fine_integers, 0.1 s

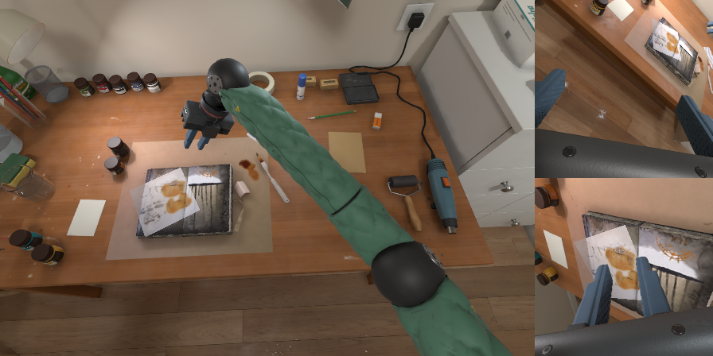R 1078 -451 133, 29 49 -83, -42 -71 -56, 26. L 814 154 279, 63 -54 -56, -40 -84 36, 110. Camera 662 -295 696, 33 -33 -89, -74 -68 -2
107817,-45135,13323,-24674,6706,-2071,2552,81386,15374,27872,23795,-3169,10608,11000

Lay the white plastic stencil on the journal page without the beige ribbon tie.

107789,-45307,13635,-24671,6693,-2068,2552,81398,15366,27871,23788,-3167,10621,11000
